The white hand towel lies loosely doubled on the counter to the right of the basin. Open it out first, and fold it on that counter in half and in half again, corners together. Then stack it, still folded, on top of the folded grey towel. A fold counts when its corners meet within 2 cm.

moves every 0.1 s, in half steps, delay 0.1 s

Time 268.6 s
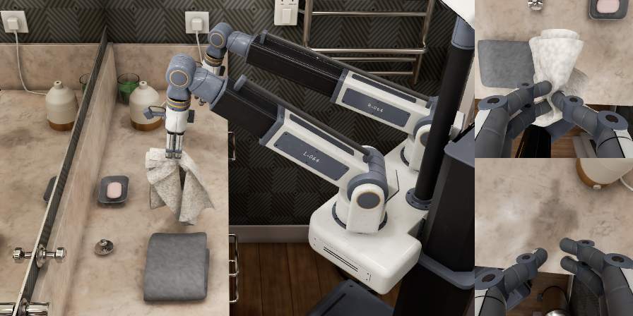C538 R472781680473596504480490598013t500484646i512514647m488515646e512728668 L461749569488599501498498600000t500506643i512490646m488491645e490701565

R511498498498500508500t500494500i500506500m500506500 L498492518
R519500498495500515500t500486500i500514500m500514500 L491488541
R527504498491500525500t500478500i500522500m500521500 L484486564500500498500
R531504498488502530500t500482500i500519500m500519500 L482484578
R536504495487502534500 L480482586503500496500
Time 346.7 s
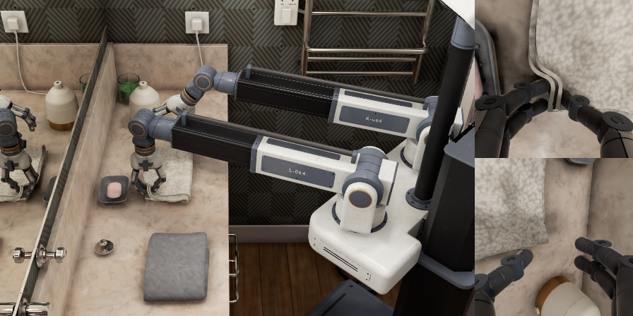C538 R441795655440580500420440495045t500468645i512531647m488531647e503749649 L436816607500600500600500505008t500512645i512487647m488488647e460755598

L508496500t500495500i500505500m500505500
Lt500494500i500505500m500505500
Lt500494499i500506499m500506499
Lt500498499i500507499m500507499
Li500508499m500508499
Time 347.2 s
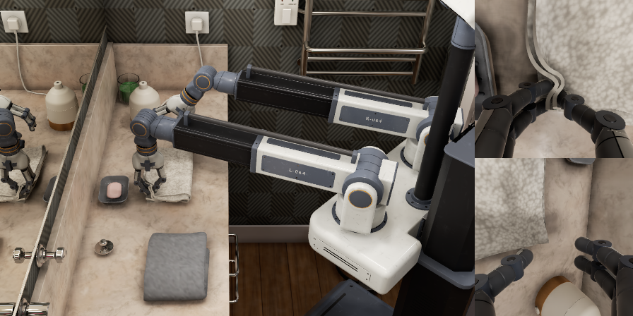C538 R441795655440580500420440495045t500468645i512531647m488531647e503749649 L437816607500600500600500505002t500510647i512490648m488491648e461755598

Lt500491496i500507497m500507497
Lt500477489i500515492m500515492
Lt500466480i500523486m500523486
Lt500464477i500526485m500527484
Lt500466477
hold
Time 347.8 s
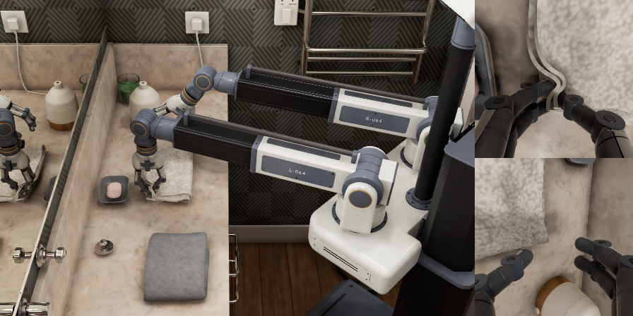C538 R441795655440580500420440495045t500468645i512531647m488531647e503749649 L437816607500600500600500505000t500508646i512492647m488493647e461755598

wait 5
L506482499
L510468500500500502500
L522466501500500510500
L533474501499500516500
L537482500498500518500
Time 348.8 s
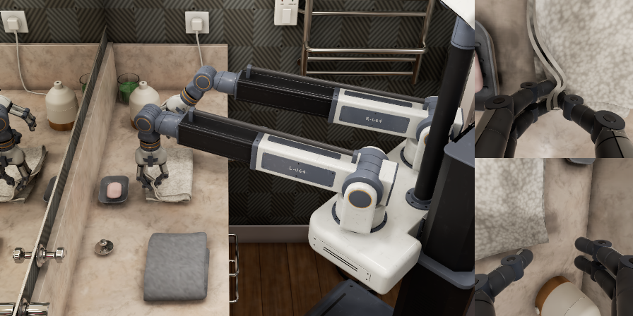C538 R441795655440580500420440495045t500468645i512531647m488531647e503749649 L441810607494600500600506505000t500508646i512492647m488493647e468750598

L533486499499500516500t500467478
L520492500500500510500
L508494500
hold
hold
hold
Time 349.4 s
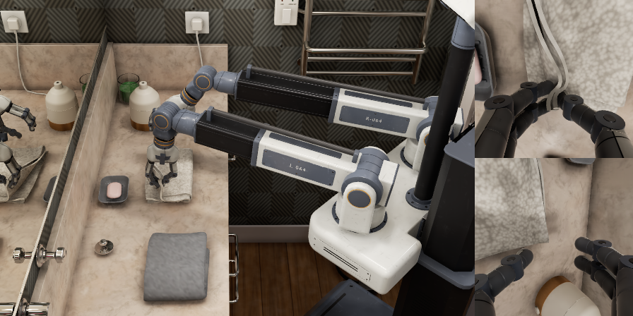C538 R441795655440580500420440495045t500468645i512531647m488531647e503749649 L445809607487599500599513505000t500508646i512492647m488493647e476750598

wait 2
L492502498501500488500
L482508500501500476500
L471514500503500468500
L473516500504500464500
L474518499502500464500
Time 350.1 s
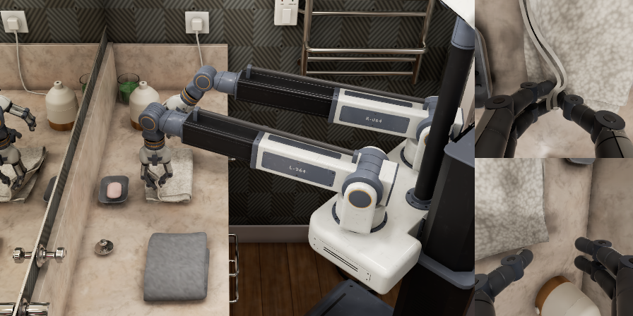C538 R441795655440580500420440495045t500468645i512531647m488531647e503749649 L441812607504600501600496505000t500508646i512492647m488493647e459752598

L478520499501500465500m500526485
L490516500501500476500
L504508499501500484500
L515500497502500492500
L519498498501500496500
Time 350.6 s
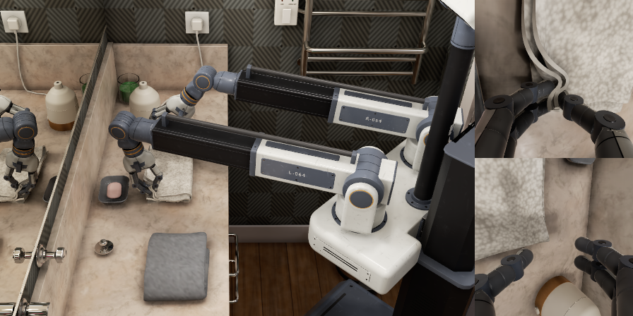C538 R441795655440580500420440495045t500468645i512531647m488531647e503749649 L438816607527596502596473505000t500508646i512493647m488493647e446757598

L520498500501500496500
L518498502
L512498501
hold
hold
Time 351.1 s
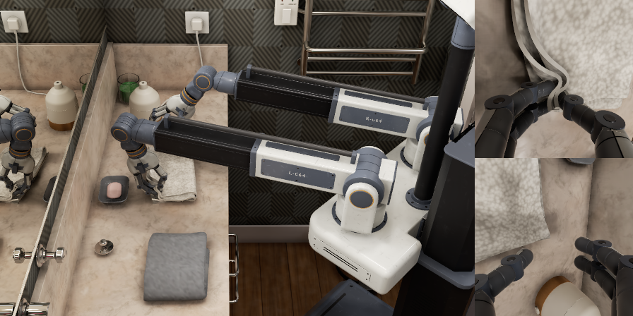C538 R441795655440580500420440495045t500468645i512531647m488531647e503749649 L442816607529596502596471504000t500508646i512493647m488493647e448757598

hold
L508496500t500472481i500521488m500521488
L512496501t500493493i500501496m500501496
L512494501t500520499i500478500m500478500
L510494500t500529500i500474501m500471500
L508494500500504500500t500534501i500468501m500468501
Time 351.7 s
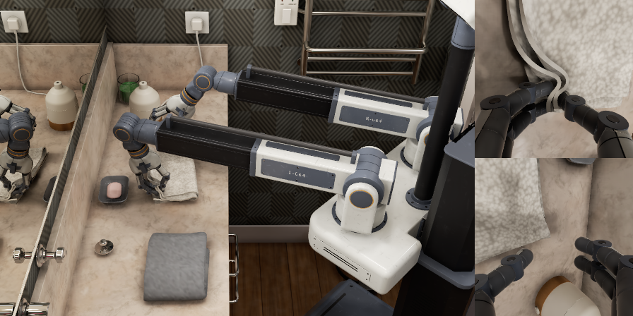C538 R441795655440580500420440495045t500468645i512531647m488531647e503749649 L443816607529596502596471504014t500515644i512484646m488485646e449757598

L508494500500508500500t500519500i500482500m500483500
L509494498500512500500t500506500i500492500
L509494496500516500500m500499500
L509496496500520500500i500501500m500501500
L509496498500520500500
